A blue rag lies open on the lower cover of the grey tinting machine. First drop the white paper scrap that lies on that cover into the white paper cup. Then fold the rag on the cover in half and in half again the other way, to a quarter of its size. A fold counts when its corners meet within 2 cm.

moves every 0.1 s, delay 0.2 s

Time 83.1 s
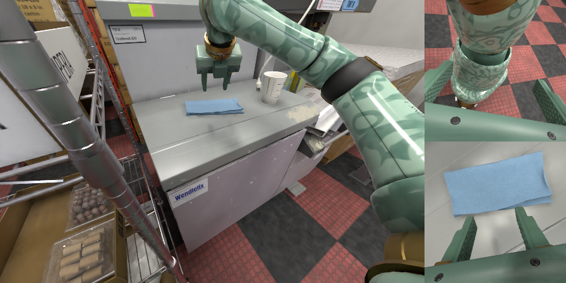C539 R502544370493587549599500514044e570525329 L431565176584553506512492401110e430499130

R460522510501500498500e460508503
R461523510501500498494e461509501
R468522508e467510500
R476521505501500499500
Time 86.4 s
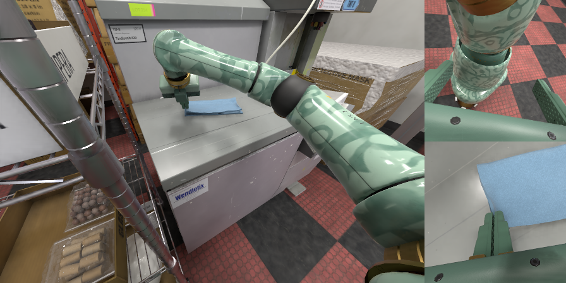C539 R477561376497587550600498510001e545534330 L432565176585553506512492401110e431499130

hold
hold
R501493500
R502486501
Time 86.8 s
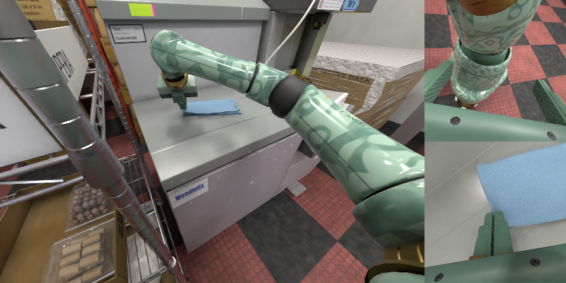C539 R475562376496587550600500508001e543534330 L432565176585553506512492401110e431499130

R502480501
R501478501
R498484499
R494494497
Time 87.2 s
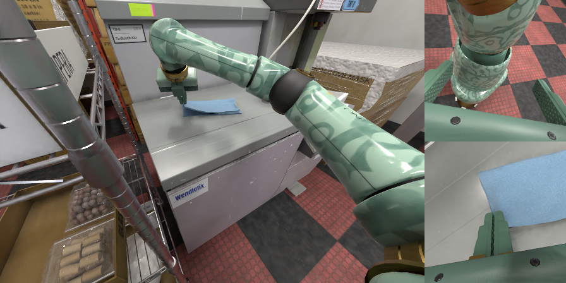C539 R476556376496587550600500508001e543531329 L432565176585553506512492401110e431499130

R492505496
R493511496
R495514497
R496514497
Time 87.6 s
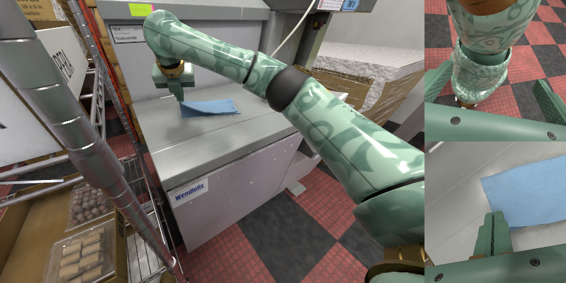C539 R473555375496587549600500508001e541529329 L432565176585553506512492401110e431499130

R497513498
R498510499
R499506499
hold
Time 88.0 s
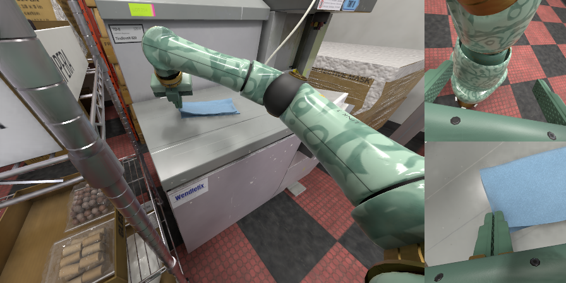C539 R472560374496587550600500508001e540532329 L432565176585553506512492401110e431499130

hold
hold
R502493500500499500500
R504487500500498500500
R506482500500497500500
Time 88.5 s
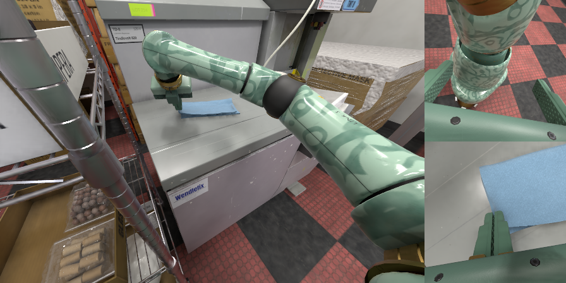C539 R471562374496587550600500508001e540533329 L432565176585553506512492401110e431499130

R506482499500496500500
R504492497
R501506494
R498514494
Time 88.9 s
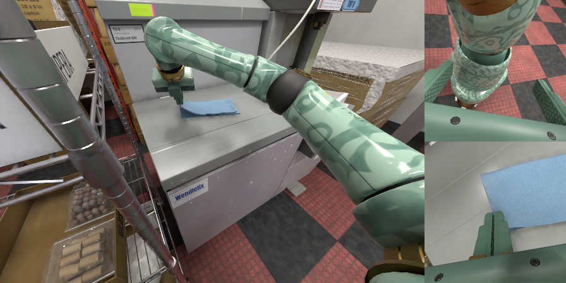C539 R473556374494587549599500512001e542531329 L432565176585553506512492401110e431499130

R497515496
R498512497
R499509497
R500505498
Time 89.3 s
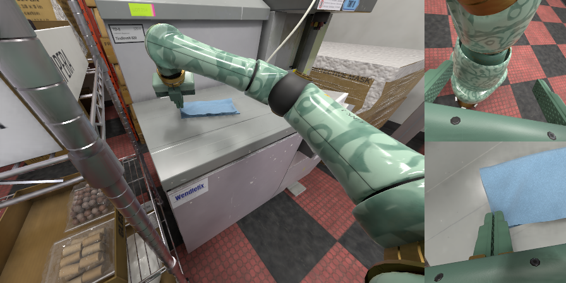C539 R473559373494587549599500513001e543533330 L432565176585553506512492401110e431499130

hold
R500499500
hold
R500499500500500500515
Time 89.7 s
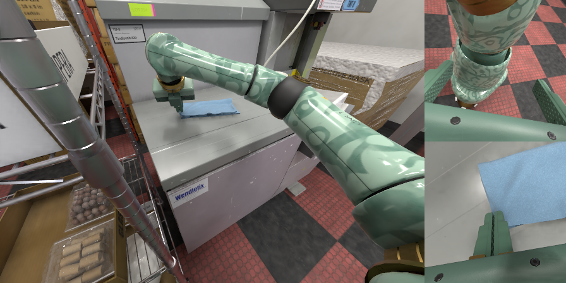C539 R472563372494587549599500513001e543534330 L432565176585553506512492401110e431499130

R497499499
R495499498500500500531
R493499498
R493498499
R495491499
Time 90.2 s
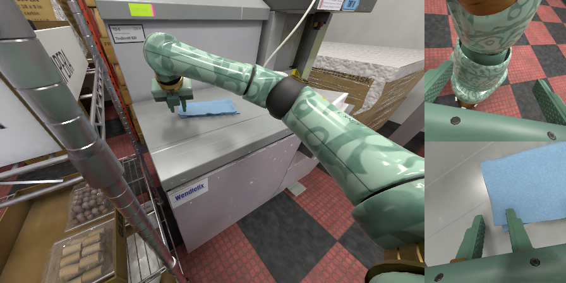C539 R471562372494587549599500513032e542534330 L432565176585553506512492401110e431499130

R500481499500500501504
R510473498
R522470497500500500500
R538474495
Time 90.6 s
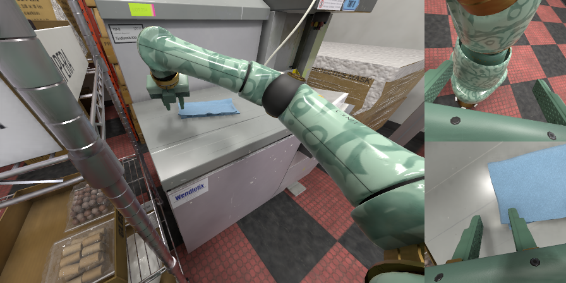C539 R469559371493587549599500513036e539532329 L432565176585553506512492401110e431499130

R550479494
R557483494
R556484494
R548486494
